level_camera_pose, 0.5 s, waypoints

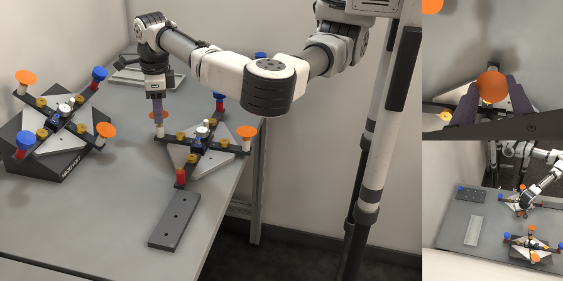R -136 623 1042, 1 100 0, -9 0 100, 39. Base. Camera 1573, 0 56 83, 100 1 0
R466656510501600500491500600039 B500500500

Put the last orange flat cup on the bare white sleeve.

R466658510500600500491500600033
